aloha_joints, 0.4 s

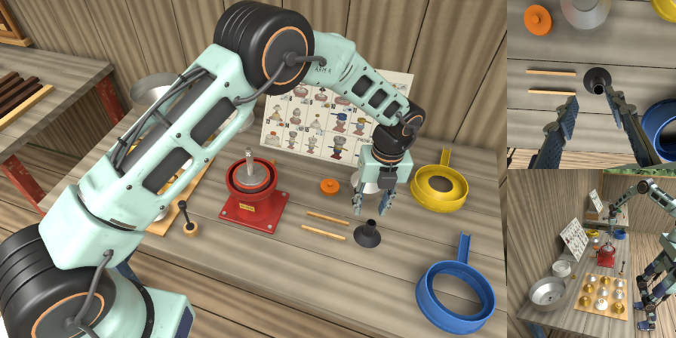R joints 37 58 -10 77 12 47 -60, 462 -404 115, -1 1 -100, 16 -99 -1, 48. Torso joints 408. Base. Camera -82 -286 815, 65 20 -73, 23 -97 -7
[0.644, 1.009, -0.176, 1.349, 0.206, 0.814, -1.048, 0.35, 0.408, 0.000, 0.000, 0.000]

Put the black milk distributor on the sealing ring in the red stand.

[0.665, 1.046, -0.174, 1.304, 0.200, 0.815, -1.066, 0.35, 0.408, 0.000, 0.000, 0.000]
